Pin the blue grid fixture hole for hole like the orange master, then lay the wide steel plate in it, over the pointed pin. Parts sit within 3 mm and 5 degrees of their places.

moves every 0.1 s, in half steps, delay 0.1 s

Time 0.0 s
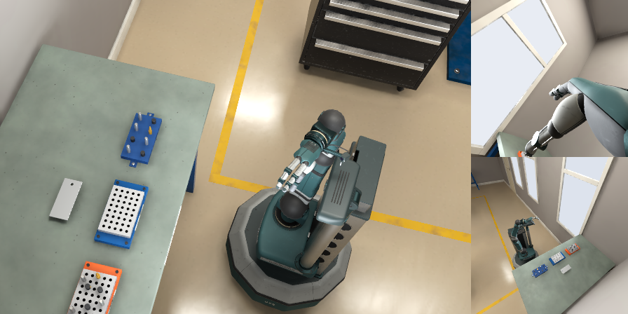C561 R565809400454554430461417461096t515488623i521606624m504606625e615889474

hold
E506510
E522535
E543569
E562600
E572615
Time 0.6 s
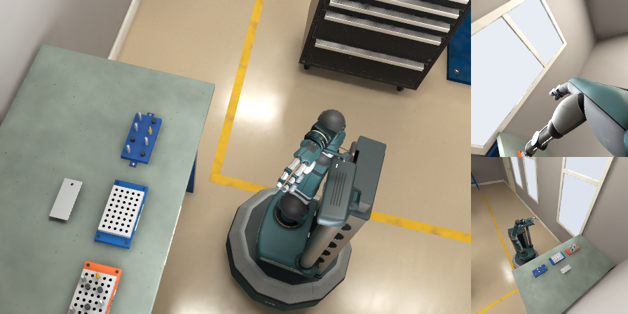C561 R565809400454554430461417461096t515488623i521606624m504606625e615889474

E569611
E554586
hold
hold
hold
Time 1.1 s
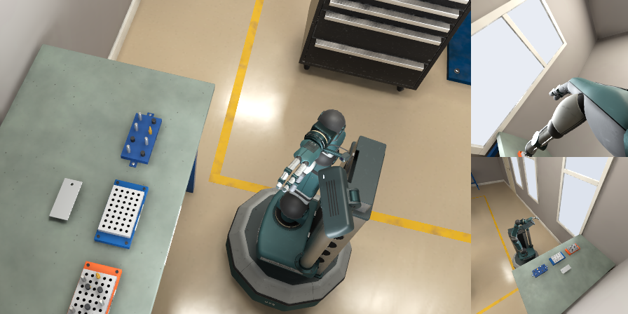C561 R565809400454554430461417461096t515488623i521606624m504606625e615889474

hold
hold
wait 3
R500494500e500496500
R500488500e500488500
R500482500e500482500
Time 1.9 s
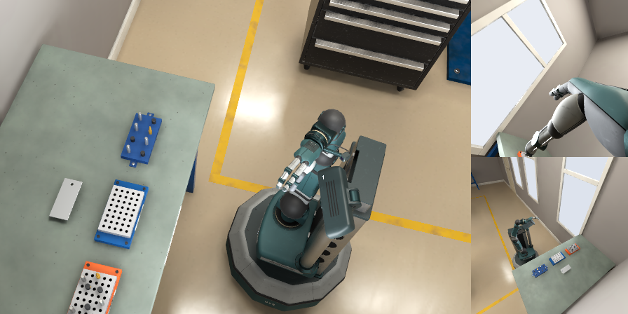C561 R565808400454554430461416461096t515488623i521606624m504606625e615889474

R500476500e502476502
R500468500e502468502
R500462500e502460502
R500456500e498458498
R500450500e492454490
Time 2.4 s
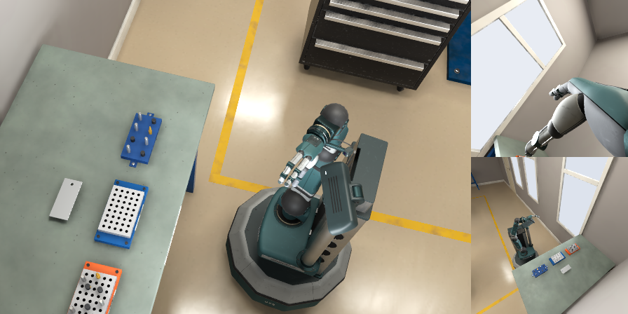C561 R565800400454554430461417461096t515488623i521606624m504606625e615881473

R500444500e485452481
R500450500e492454492
R500454500e500456500
R500454502e500456500
R500454500e500456498
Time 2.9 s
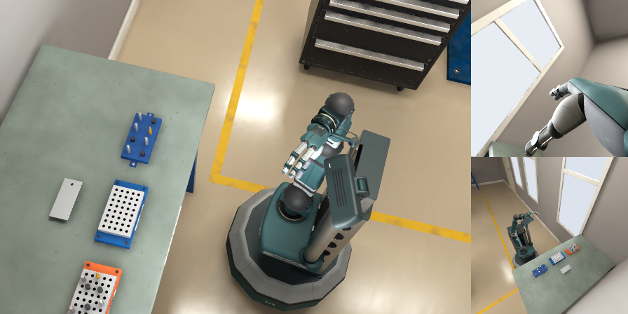C561 R565787400454554430461417461096t515488623i521606624m504606625e613870471

R500456500e500456500
R500456500e500456500
R500458500e502458504
R500458500e502458502
R500458500e502458502
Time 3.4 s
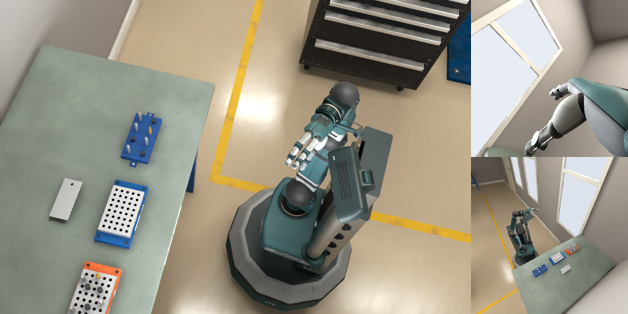C561 R565776400454554430461417461096t515488623i521606624m504606625e613858471

R500458500e502458502
R500456500e498456498
R500456500e498456498
R498458500e500458500
R500458502e502458502
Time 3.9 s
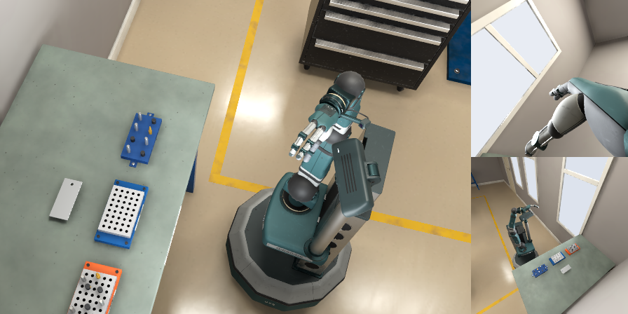C561 R565765400454554430461417461096t515488623i521606624m504606625e613847471

R502458502e502458502
R500458500e502458502
R500458500e502458502
R500458500e502458502
R500456500e498456498
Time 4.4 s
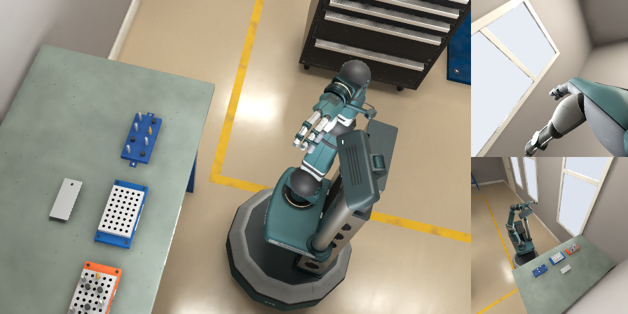C561 R565754400454554430461417461096t515488623i521606624m504606625e613836471

R500456500e498456498
R500458500e500458500
R500460500e502458502
R500456500e498458498
R500458500e500458502
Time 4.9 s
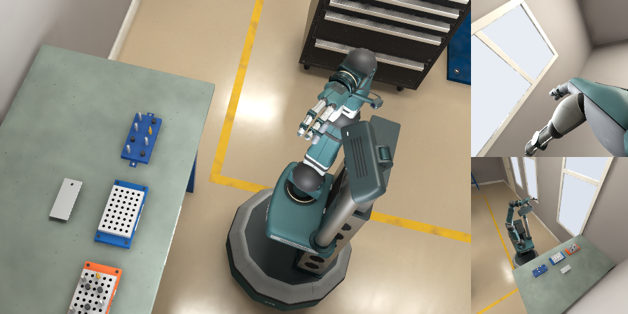C561 R565743400454554430461417461096t515488623i521606624m504606625e613825471

R500458500e500458500
R500460502e502458504
R500458500e502458502
R500456500e500456498
R500456500e500456500
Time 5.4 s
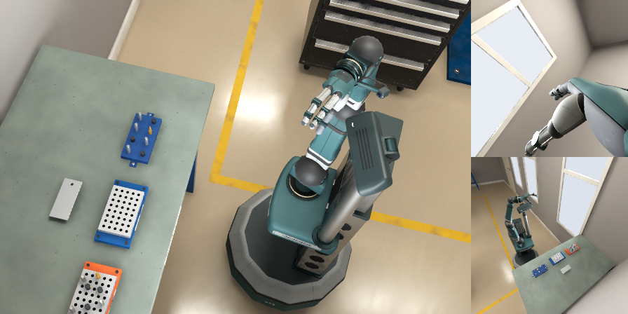C561 R565732400454554430461417461096t515488623i521606624m504606625e613814471

R500456500e500456500
R500458500e502456502
R500456500e500456500
R500456500e500456500
R500456500e500456500
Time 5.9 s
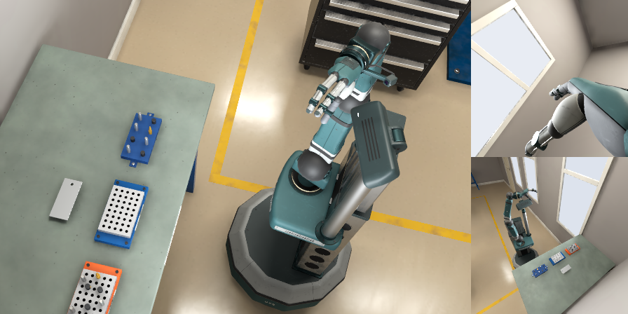C561 R565721400454554430461417461096t515488623i521606624m504606625e613803471

R500458500e502458502
R500462500e508460508
R500468500e513462519
R500474502e511470515
R500482502e506480506
